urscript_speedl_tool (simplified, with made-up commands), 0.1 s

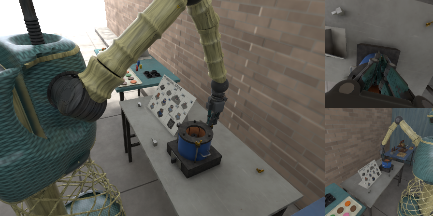R 300 657 897, 0 100 0, 33 0 -94, 3. Base. Camera 892, 2 54 84, 100 -3 0

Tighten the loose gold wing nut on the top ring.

speedl(in_tool([0.000, 0.000, 0.000, 0.00, 0.00, 0.00]), a=5)
rq_move(255)
set_base([0.000, 0.000, 0.00])
